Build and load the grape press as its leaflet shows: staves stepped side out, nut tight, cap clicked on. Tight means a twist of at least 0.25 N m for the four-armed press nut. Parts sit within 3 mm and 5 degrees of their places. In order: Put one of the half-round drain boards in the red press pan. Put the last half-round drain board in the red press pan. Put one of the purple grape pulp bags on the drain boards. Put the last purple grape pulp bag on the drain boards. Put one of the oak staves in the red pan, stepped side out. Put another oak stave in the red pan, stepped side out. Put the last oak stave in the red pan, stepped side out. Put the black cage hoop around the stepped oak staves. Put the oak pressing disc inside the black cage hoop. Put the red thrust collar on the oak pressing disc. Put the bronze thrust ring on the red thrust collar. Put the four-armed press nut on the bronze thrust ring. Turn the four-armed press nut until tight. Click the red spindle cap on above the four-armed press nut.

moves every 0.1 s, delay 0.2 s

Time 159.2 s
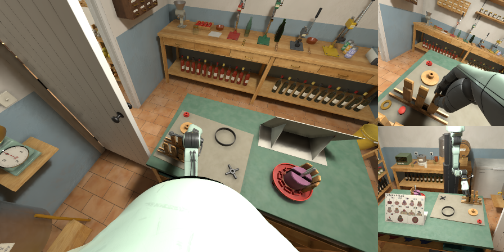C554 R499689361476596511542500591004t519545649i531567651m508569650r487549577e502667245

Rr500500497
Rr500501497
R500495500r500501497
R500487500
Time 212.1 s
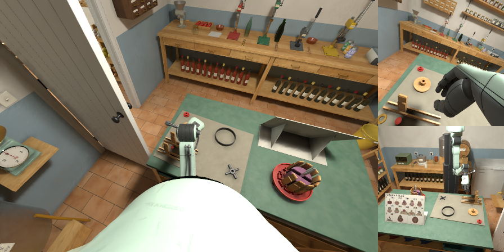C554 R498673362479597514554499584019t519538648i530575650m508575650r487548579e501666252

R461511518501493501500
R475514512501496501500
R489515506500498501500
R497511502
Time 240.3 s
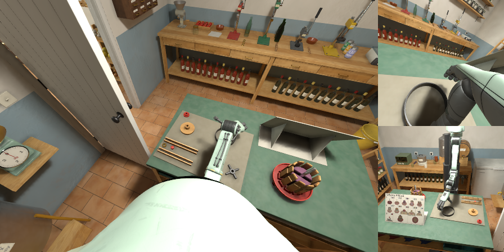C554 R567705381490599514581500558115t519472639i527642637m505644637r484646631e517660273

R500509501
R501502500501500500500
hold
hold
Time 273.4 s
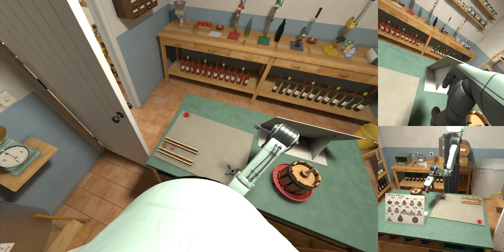C554 R603671347497600504571499570033t521519636i522590631m508552590r487548580e534657268

R452511539502494502500t500503499i500498500
R452511539502494502500
R452511540502495502500t500499501
R452511540502495502500t501502500
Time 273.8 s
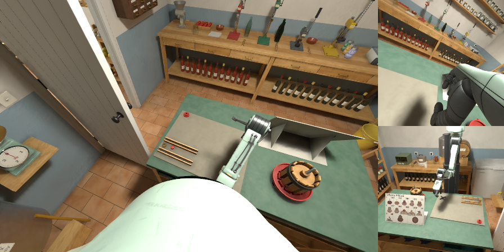C554 R582676364495600506565499576026t521525629i522586630m508552590r487548580e526659272

R452510540502495502500
R452510540502494502500
R453509540502494502500
R453509540502495502500
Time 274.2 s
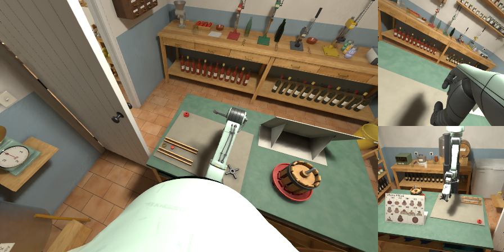C554 R560681382492599507559499581024t522526629i522586630m508552590r487548580e519658277

R453508541502495502500
R453509541502494503500
R453509541502494502500
R453509540502495502500
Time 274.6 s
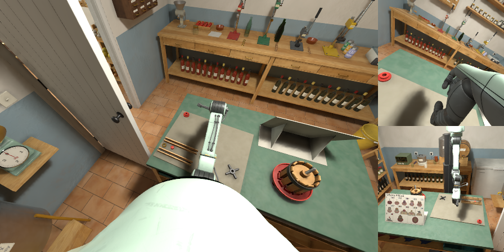C554 R539685400488599508552500585024t522527629i522586630m508552590r487548580e514654286

R453509540502495502500
R453509540502495502500
R454509540502495502500
R459508536502495502500
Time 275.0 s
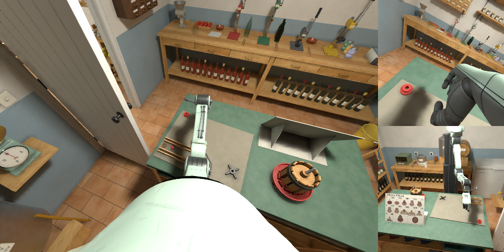C554 R517690418485599508545500589023t522527629i522586630m508552590r487548580e509648298

R464507531502496502500
R475504523
R485502515501498501500
R494501507
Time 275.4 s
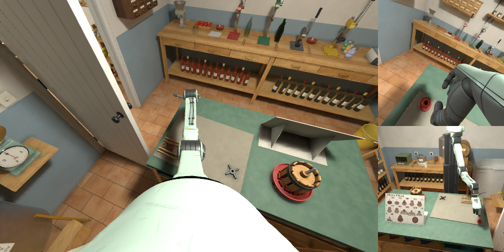C554 R499694433481598508539500592023t522527629i522586630m508552590r487548580e502637311

R499499502
hold
hold
R501501500
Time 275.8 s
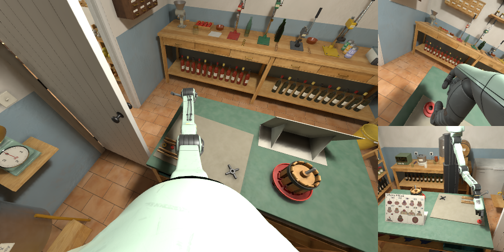C554 R496694436481598508537500593023t522527629i522586630m508552590r487548580e501632316

R500505500e500507499
R500512500e500515499
R500520500e500521499
R500525500e500522499
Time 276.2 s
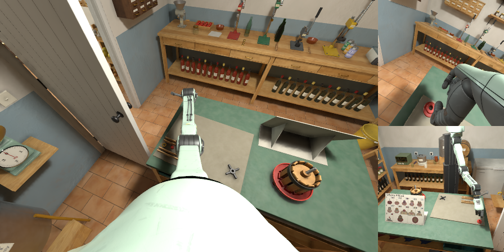C554 R497694436481598508537500593023t522527629i522586630m508552590r487548580e501631316

R500527500e500521500
R500524500e500521500
R500521500e500522499
R500517500e500523499
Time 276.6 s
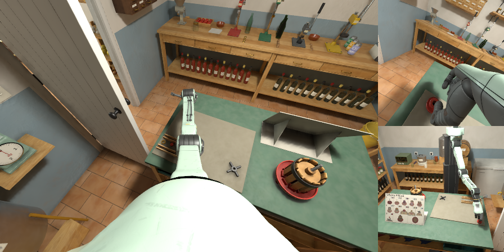C554 R497695435481598508537500593023t522527629i522586630m508552590r487548580e501631315

R500511500e500518499
R500503500e500507499
hold
hold
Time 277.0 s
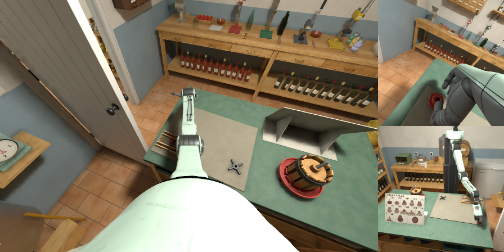C554 R497693435481598508537500593023t522527629i522586630m508552590r487548580e501632315

hold
hold
hold
hold
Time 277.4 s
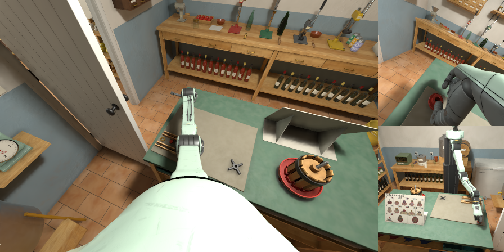C554 R497693436481598508537500593023t522527629i522586630m508552590r487548580e501633315

hold
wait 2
R500508499
R499515499
R499517499
